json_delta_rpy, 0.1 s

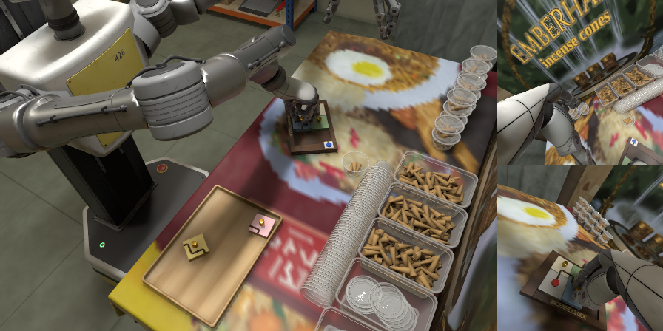R 524 212 45, 2 1 -100, 92 38 2, 2, tips 17 41 134, 26 60 135, 6 59 135, -11 46 60. L 625 231 324, 0 0 -100, -100 0 0, 104, tips 9 10 133, 25 -112 135, 7 -113 135, -11 -113 131. Camera 772 -470 754, -33 53 -78, 89 45 -8

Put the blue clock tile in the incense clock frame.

{"right": {"position": {"x": 0.2, "y": -0.4, "z": -1.8}, "grip": 0.00, "thumb": {"thumb_x": 0.0, "thumb_y": 0.9, "thumb_z": 0.1}}}
